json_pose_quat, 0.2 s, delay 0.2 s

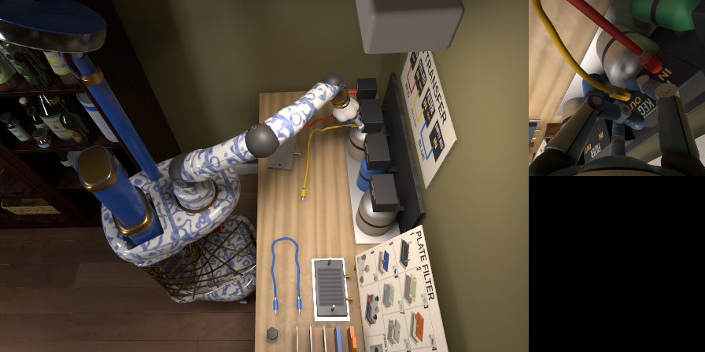R 682 -53 986, 37 -11 -92, 87 -32 38, 36, tips 0 28 102, 21 11 145, -21 16 147. Base. Camera 88 -752 2154, 15 48 -86, 90 -42 -7
{"arm": {"position": [0.682, -0.053, 0.986], "rotation": [0.154, 0.803, 0.564, 0.119], "gripper": 0.036, "thumb": [0.000, 0.028, 0.102], "index": [0.021, 0.011, 0.145], "middle": [-0.021, 0.016, 0.147]}, "base": [0.000, 0.000, 0.000]}

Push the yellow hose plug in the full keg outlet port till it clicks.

{"arm": {"position": [0.662, -0.043, 0.983], "rotation": [0.180, 0.823, 0.525, 0.119], "gripper": 0.035, "index": [0.020, 0.011, 0.146], "middle": [-0.021, 0.012, 0.146]}}
